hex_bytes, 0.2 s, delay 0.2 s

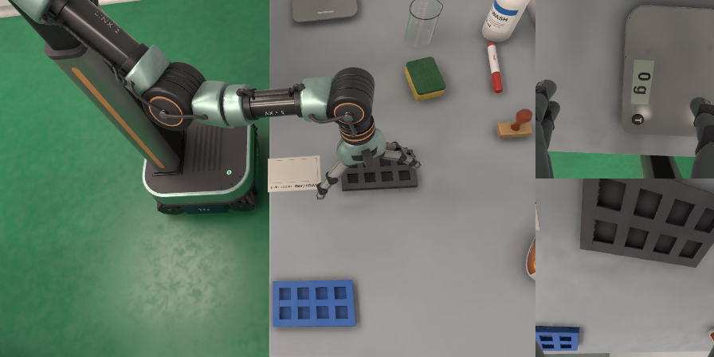R 88 772 330, 15 97 -21, 95 -9 29, 126, tips 0 -98 130, 12 97 132, -12 98 132. L 27 766 1037, 0 100 0, 0 0 -100, 126, tips 0 75 145, 12 -74 147, -12 -74 147. Camera 1682, -14 90 41, 99 15 0

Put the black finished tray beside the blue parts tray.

8FD8B480C895847946000800800800800800800800800800800800800800800800000800800800800800800800800800
